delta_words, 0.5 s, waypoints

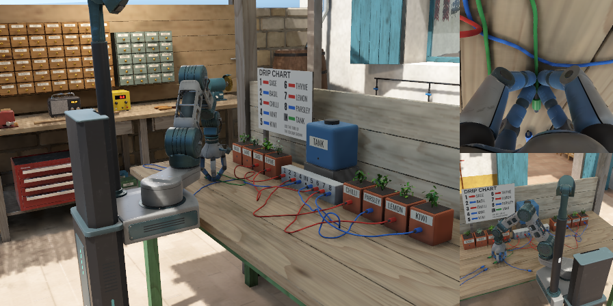R -92 608 1997, 1 100 1, -100 1 -4, 11, tips 0 -14 159, 16 0 158, 0 16 158, -14 0 159. Base. Camera 1466, -1 24 97, 100 3 0

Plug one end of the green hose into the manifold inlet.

R left 2 down 6 near 1 ccw 1 tipleft 1 close 11t500508497i490500497m500491497r510500497 B500500501
